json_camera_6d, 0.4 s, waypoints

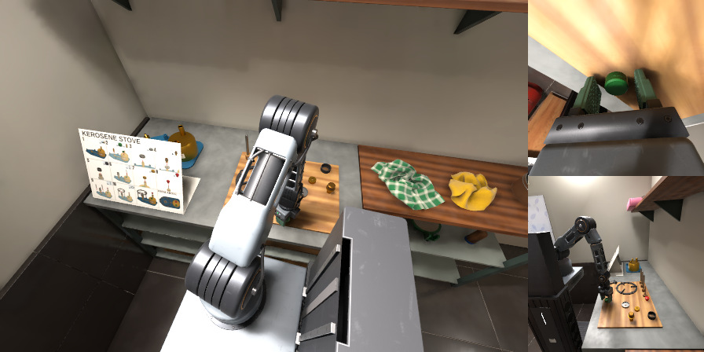R 87 161 895, 0 62 79, 67 -58 46, 54. Base. Head -75 52. Camera 835, 0 -61 -79
{"arm": {"position": [0.087, 0.161, 0.895], "rotation": [-0.740, -0.527, 0.418, 0.673, -0.582, 0.457], "gripper": 0.054}, "base": [0.000, 0.000, 0.000], "head": [-1.308, 0.909]}

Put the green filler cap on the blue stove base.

{"arm": {"position": [0.087, 0.164, 0.900], "rotation": [-0.756, -0.514, 0.407, 0.655, -0.594, 0.466], "gripper": 0.054}, "base": [0.000, 0.000, 0.000], "head": [-1.306, 0.909]}
